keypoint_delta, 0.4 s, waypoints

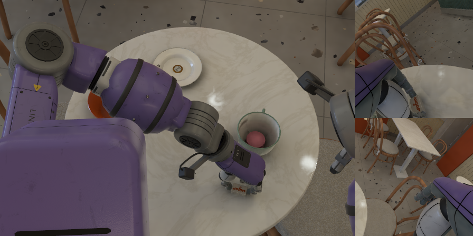R 270 570 300, 0 100 0, 82 0 57, 96, tips 15 -12 123, 21 106 124, 4 106 125, -13 107 122. L 129 888 364, 0 100 0, -97 0 26, 17, tips 15 -24 125, 15 -68 126, 6 -43 74, -10 -40 66. Camera 1654, 0 85 52, 100 0 0

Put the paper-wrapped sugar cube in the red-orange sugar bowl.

R500500500 L499465499515500497484500505t501487497i502513497m500500497r500500497
